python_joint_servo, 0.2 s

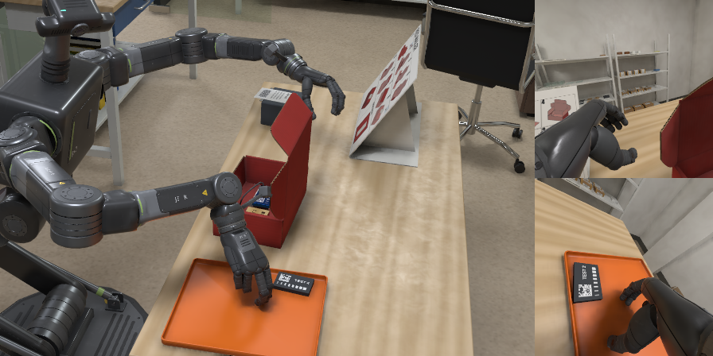R joints 112 50 -105 97 57 -85 98, 602 -333 19, 1 -1 -100, 67 -74 2, 61, tips 15 4 124, 23 82 126, 6 79 126, -9 40 66, -22 39 60. L joints 102 51 -79 82 98 -32 25, 699 190 187, 26 -62 -74, -91 9 -39, 42, tips 15 -18 125, 21 -75 126, 4 -75 125, -13 -76 121, -27 -78 109. Torso joints 155. Base. Camera 757 -1479 1017, -10 84 -53, 99 14 4
right.servo_j([1.951, 0.876, -1.839, 1.686, 1.001, -1.485, 1.711])
right.gripper.move(0.061)
right.move_thumb(0.015, 0.004, 0.124)
right.move_index(0.023, 0.082, 0.126)
right.move_middle(0.006, 0.079, 0.126)
right.move_ring(-0.009, 0.040, 0.066)
right.move_little(-0.022, 0.039, 0.060)
left.servo_j([1.777, 0.889, -1.371, 1.426, 1.710, -0.565, 0.442])
left.gripper.move(0.042)
left.move_thumb(0.015, -0.018, 0.125)
left.move_index(0.021, -0.075, 0.126)
left.move_middle(0.004, -0.075, 0.125)
left.move_ring(-0.013, -0.076, 0.121)
left.move_little(-0.027, -0.078, 0.109)
torso.move(0.155)
base.move(0.000, 0.000, 0.000)

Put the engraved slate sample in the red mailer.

right.servo_j([1.977, 0.966, -1.809, 1.748, 1.011, -1.382, 1.560])
right.gripper.move(0.094)
right.move_thumb(0.015, -0.009, 0.124)
right.move_index(0.023, 0.101, 0.126)
right.move_middle(0.006, 0.110, 0.124)
right.move_little(-0.021, 0.040, 0.060)
left.servo_j([1.778, 0.891, -1.371, 1.429, 1.708, -0.565, 0.444])
left.move_index(0.021, -0.075, 0.125)
left.move_ring(-0.013, -0.075, 0.121)
left.move_little(-0.027, -0.077, 0.109)
